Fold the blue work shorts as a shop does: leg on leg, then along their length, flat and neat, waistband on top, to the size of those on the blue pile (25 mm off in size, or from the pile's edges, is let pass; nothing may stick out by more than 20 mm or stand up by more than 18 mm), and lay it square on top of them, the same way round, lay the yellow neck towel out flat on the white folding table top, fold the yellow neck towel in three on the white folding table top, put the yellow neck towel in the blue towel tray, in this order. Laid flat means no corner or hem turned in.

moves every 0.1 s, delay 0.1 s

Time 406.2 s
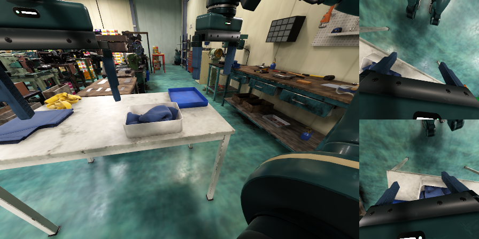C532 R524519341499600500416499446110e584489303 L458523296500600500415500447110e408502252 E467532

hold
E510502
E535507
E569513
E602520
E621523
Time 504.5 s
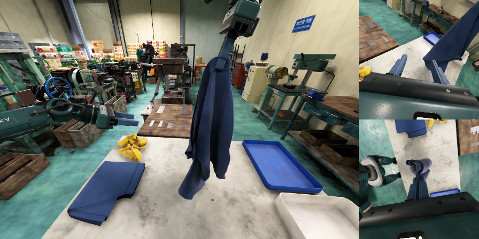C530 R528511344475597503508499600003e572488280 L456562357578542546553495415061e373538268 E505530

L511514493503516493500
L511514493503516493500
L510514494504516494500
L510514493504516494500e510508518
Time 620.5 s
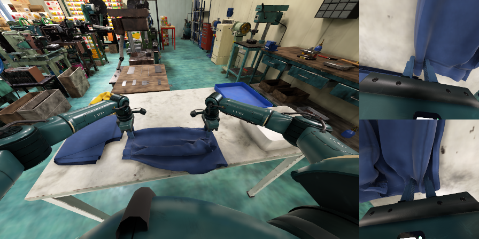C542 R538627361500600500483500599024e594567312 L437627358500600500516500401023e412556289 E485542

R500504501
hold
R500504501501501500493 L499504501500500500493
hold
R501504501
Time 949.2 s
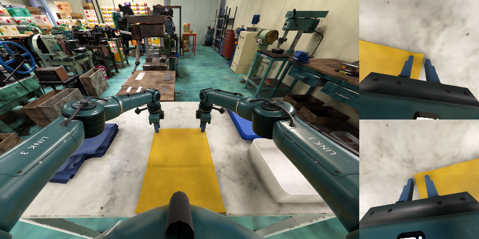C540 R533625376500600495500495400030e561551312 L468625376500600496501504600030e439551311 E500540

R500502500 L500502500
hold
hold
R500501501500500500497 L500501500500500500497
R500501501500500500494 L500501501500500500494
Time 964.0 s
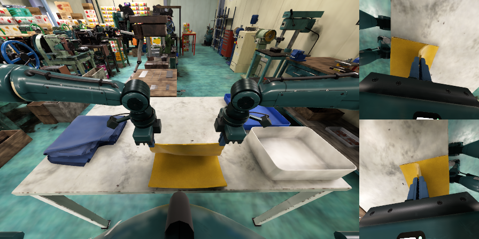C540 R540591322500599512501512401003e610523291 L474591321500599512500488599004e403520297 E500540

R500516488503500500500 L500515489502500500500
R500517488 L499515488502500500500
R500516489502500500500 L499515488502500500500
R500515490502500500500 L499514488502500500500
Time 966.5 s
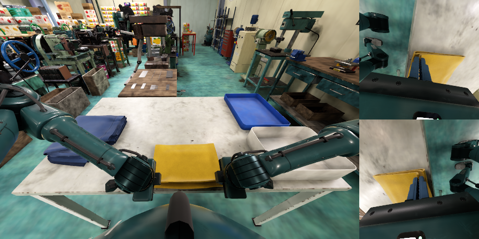C540 R540619301500595530501530405004e610540293 L474620300500595531500469595004e409537304 E500540

R500500500499500500505 L500499500499500500505
L500499500498500500500e501494500
R500499500498500500505 L500499500498500500505
hold
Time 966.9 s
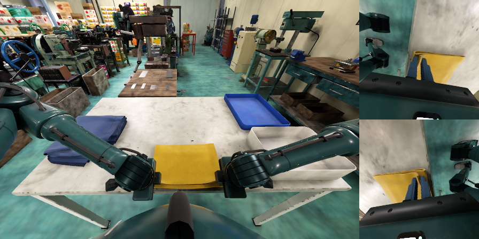C540 R540619301500596529501529404013e610540293 L474620300499596529500471596014e409536304 E500540

R500498500498500500500 L500499500498500500500
R500495500498500500500 L500495500497500500500
R500492500497500500500 L500492500497500500500
R500491500497500500500 L500490500497500500500
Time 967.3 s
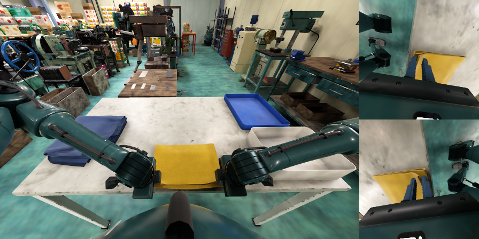C540 R540618301500597526501526403015e611539292 L474618300500597526500474597015e409535304 E500540

R500490501497500500503 L500490500497500500503
R501490500497500500500 L500490501497500500500
R501490500497500500500 L500491500497500500500
R500493500 L500494500
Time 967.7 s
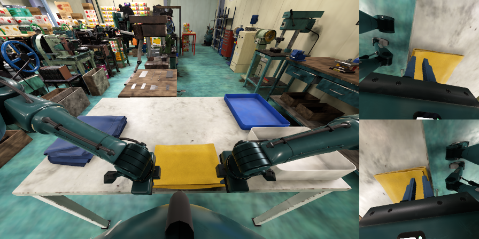C540 R540614301500598522501522402018e612536291 L474614300500598522500478598018e407532302 E500540

R500497501499500500500
R500500500
hold
hold
R500500500
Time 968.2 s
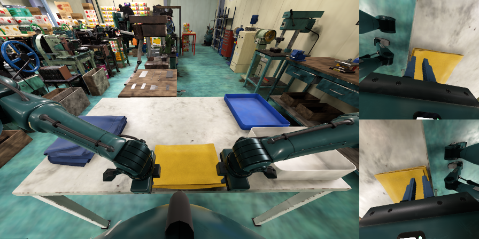C540 R540613301500598520501520402018e612535291 L474613300500598521500479598018e407531302 E500540

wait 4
R501501501
hold
hold
hold
R499497510497500500511e498493501 L500498510497500500510
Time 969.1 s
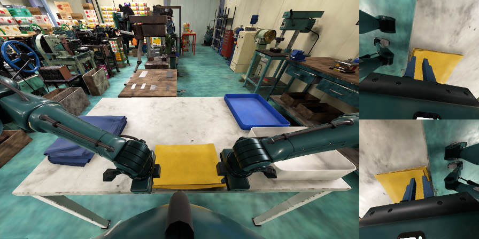C540 R541613301500598520501520402018e612535291 L474613300500598521500479598018e407531302 E500540

R499495519494500500521 L501495520494500500521
R498494524493500500500 L502493525493500500500
R498494523493500500521 L502493524493500500522
R498494523493500500500 L502494524493500500500
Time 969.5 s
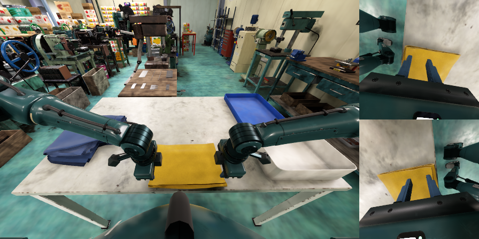C540 R540610309500599512501512401041e611532291 L475611308499599513500487599041e406529301 E500540

R498494523493500500514 L501495524492500500514
R497494523493500500500 L501495524492500500500
R497494522493500500500 L501495523494500500500e505499503
R499496514 L501497514496500500500
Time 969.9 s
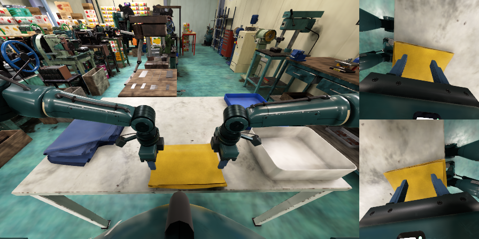C540 R539608318500600502501502400060e608531294 L475609318500600502500498600060e406529301 E500540

L501499505
R500501500 L500500500
hold
hold
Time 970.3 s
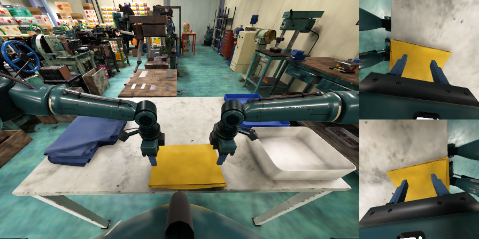C540 R539608321500600500501500400060e606531295 L476608320499600499500501600060e407529302 E500540

hold
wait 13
R496507500500500500510 L505507501500500500510
R492514500500500500520 L510514501500500500520
R489519500 L513519501
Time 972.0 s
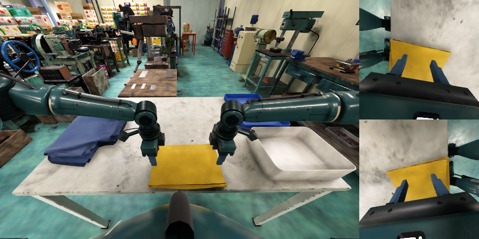C540 R539608321500600500501500400060e606532296 L476609320499600500500500600060e408530302 E500540

R489519500500500500520 L514519502500500500520
R490518500e490506508 L512518501
R493515500 L508515501
R496512500 L503512500
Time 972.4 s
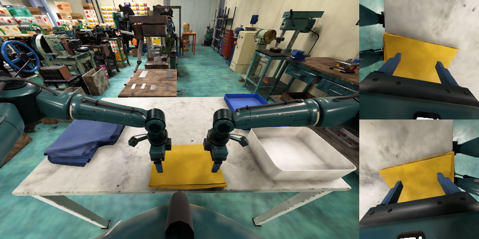C540 R534616321500600499501499400089e601535300 L481616321499600499500501600090e414534306 E500540

R499510500 L501510500e502502501
R500509500 L500509499
R500509500 L500507500
R500508500 L500506500
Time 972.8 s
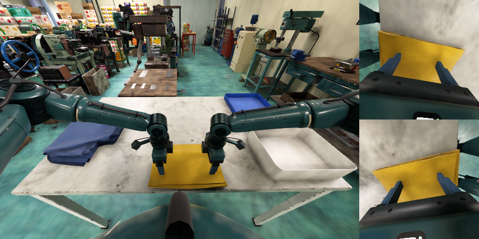C540 R533620321500600500501500400089e600537301 L482620321499600500500500600090e416536307 E500540

R500506500 L500506500
R500503500
hold
L500501500
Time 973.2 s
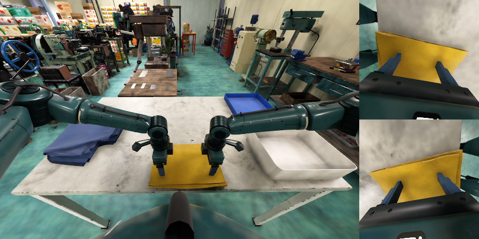C540 R533622321500600500501500400089e599538301 L482623321499600500500500600090e416537307 E500540

hold
L500501501
R499501502500503500500 L500500505500502500500
R499502505500505500500 L499500511500505500500
R498502508500506500500 L498501515500506500500
R498502508500506500500 L498502517500506500500
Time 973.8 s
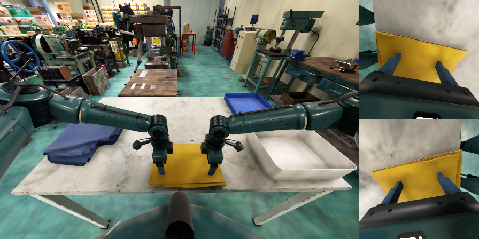C540 R533622322500600500498500400089e599538301 L482623323499600500503500600090e416537307 E500540

R498502508500506500500 L498501518500506500500
R498501507500506500500 L499501518500506500500
R498501506500507500500e497498502 L499501518500506500500
R498502504500507500500 L499501518500506500500
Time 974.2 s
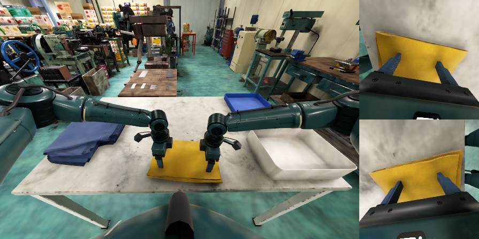C540 R532623325500600500491500400089e597539302 L482623329499600500511500599090e417538307 E500540

R497502503500508500500 L499501518501507500500
R495502501500509500500 L498501517501509500500
R494501500500509500500 L498501517500510500500
R493501499500510500500 L498501517500510500500
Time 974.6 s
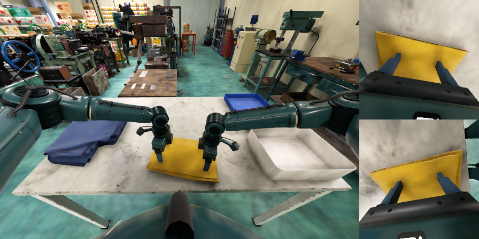C540 R530623326500600500478500402089e596539303 L481624337499600500522500597090e418540308 E500540

R492501499500510500500 L499501517500509500500
R491501499500510500500 L499500518500509500500e507500502
R491501499500510501500 L499501517500510500500
R492501499500510501500 L499501516501510500500
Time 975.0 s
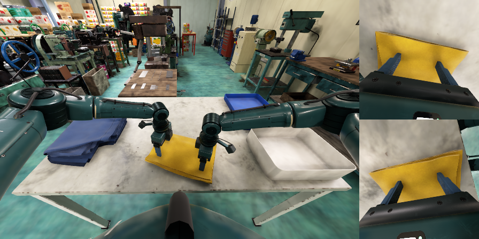C540 R527623326500600500465500406089e593540304 L481624345499600500536501593090e421541309 E500540

R493501499500510500500 L500501513500509500500
R494501499500509500500 L499500512500509500500
L499501507
R499501500500502500500
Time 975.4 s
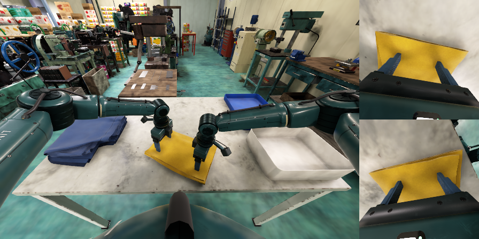C540 R524623325500600500453500412089e591541305 L480624350499600500548501588090e423542309 E500540

hold
hold
R497502499500504500500 L500501503500504500500
R494502497500507500500 L500501506500508500500
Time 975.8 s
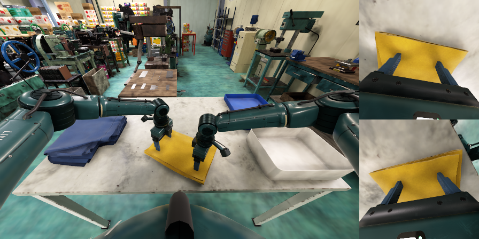C540 R524623325500600500451500413089e591541305 L480624351499600500549500587090e423542309 E500540

R492502497499509500500 L500501509500509500500
R491501497499509500500 L500501510500509500500
R491501497500509500500e492499504 L501501510500508500500
R491502496500509500500 L501502510500509500500
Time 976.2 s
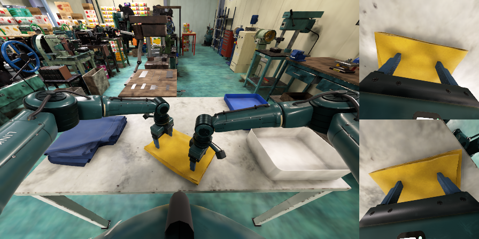C540 R521623324500600500440500420089e589541306 L480624354499600500561501579090e425543310 E500540

R490501496500509500500 L501502510500509500500
R489501496500509501500 L500502510500509500500
R489501496500509501500 L500501509500509500500
R489501495500509500500 L501501509501509500500
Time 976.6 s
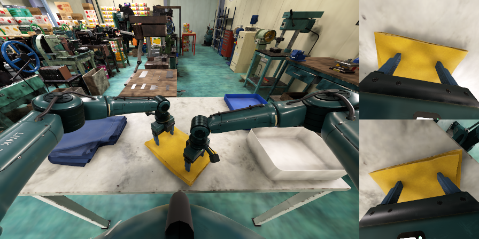C540 R517624323499600500431500428089e586541308 L481624359500600500570501571090e428545310 E500540

R489501495500509500500 L501501508501508500500
R489501495499509500500 L501501506500509500500
R489501495499510500500 L500501505500509500500
R488501495500510500500 L501501504500509500500
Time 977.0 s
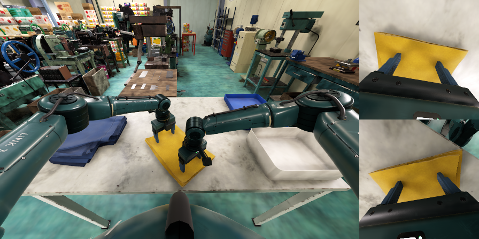C540 R513623321500600500422500437089e583542309 L481624361500600500579500561090e430546311 E500540

R487501494500510500500 L501501504500509500500
R487501494500510500500e488499504 L502501503500510500500
R487501494500510500500 L502501502500510500500e504498501
R486501493500510500500 L503501502500510500500
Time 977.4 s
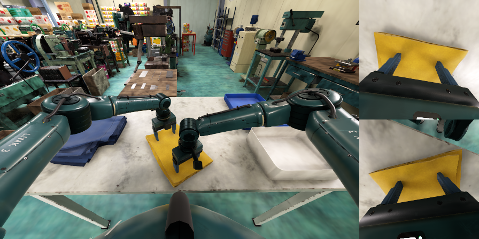C540 R508622319500600500414500449089e578541310 L482623363500600500586500550090e431546311 E500540

R486500493500510501500 L503500502501510500500
R486501493499510501500 L503501501500510500500
R487501493499509500500 L502500501500509500500
R487501494500509500500 L503501501500509500500
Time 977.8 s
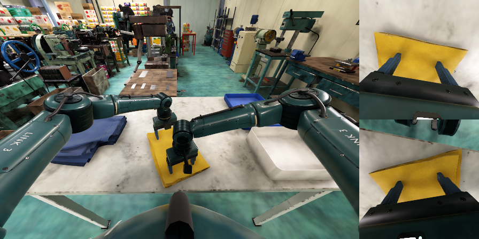C540 R502623316499600500408499462089e573542311 L483623363500600500593500538090e433546311 E500540

R487501494500509500500 L503501500500510500500
R487501493500510500500 L504501499500510500500
R487501491500510500500 L504501497500509500500
R487501491500509500500 L505501495500509500500
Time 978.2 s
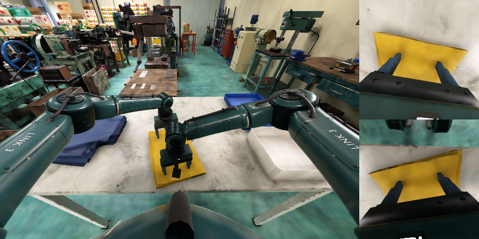C540 R497623314500600500403500475089e568543312 L484623363500600500597500525090e434546311 E500540

R487501491500509500500 L505502494500509500500
R488501491500509500500 L505502493500509500500
R489501490500509501500 L504501492500509500500
R491501489500508501500 L503501491500508500500
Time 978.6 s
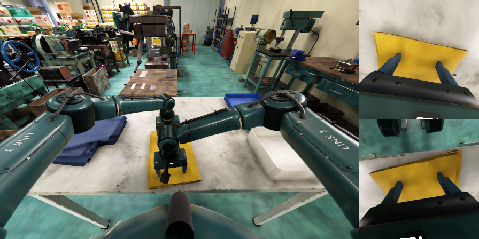C540 R492623310500600501401500487089e564544313 L487624360500600501599500512090e433546311 E500540

R493502487499506500500 L503501489500506500500e496497500
R495502484499504500500 L502501487500504500500
R497502481500503500500 L502501484499503500500
R498502480500503500500e494499500 L502501481499502500500
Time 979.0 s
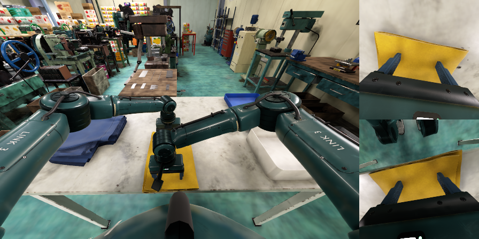C540 R489623305499600500400499496089e561545313 L488623356500600501600500503090e431545311 E500540

R498502481 L502501481500502500500
R498502484499502500500 L501501484500502500500
R499502490 L500502490
hold
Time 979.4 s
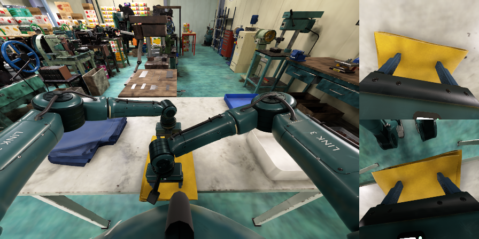C540 R488624298499600500400499499089e559546313 L489624348500600501600500500090e428544311 E500540

R500502499500500500500
L500501500
hold
hold
R500493499 L500492500
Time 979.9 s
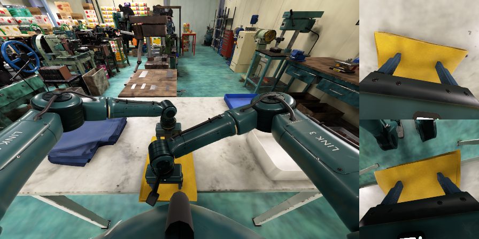C540 R488624298499600501400499500089e558546313 L489624348500600501600500500090e428544310 E500540

R501484500 L499482500
R501478501 L499477500
R502478501500500500496 L499479500500499499496e497485499
R505480502e507486500 L499483499500494499500e498490500
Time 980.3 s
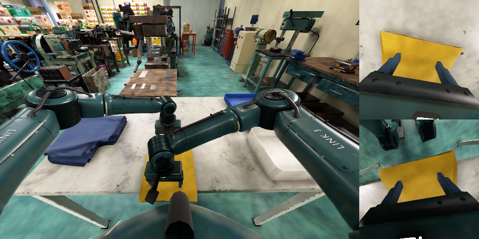C540 R488618297499600500400499499089e559543313 L488618348500600500600500500090e427541310 E500540

R509482503500500500495 L498487499499488498494
R515483506 L497490497499485498500
R522484508500500500496 L496492495499484498497
R529485511 L495492493500485498500e488492496
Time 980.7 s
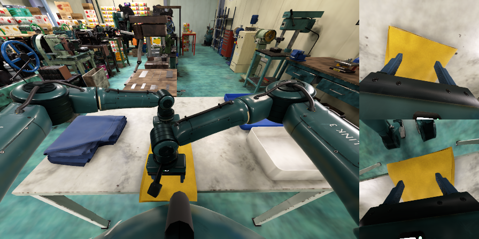C540 R492610299499600501400499500081e564537312 L488612347502600500599498514083e424538309 E500540

R533486513499500500496 L493493492499485498496
R537486515 L491493491499485498500
R541486516500500499495 L491494490499484498497
R544486517e543489483 L491495489499484498500
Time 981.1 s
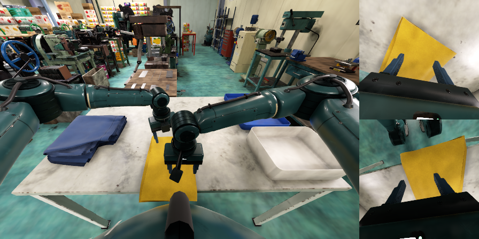C540 R503604303499600500400499499073e579534309 L485609345505600500594496533076e418535308 E500540

R544488517500500499496 L491496490499485498496
R544490516500500500500 L490496490499485498500
R544493515500499500496 L490496489499485498497
R542494514 L492495489500485498500e485494492
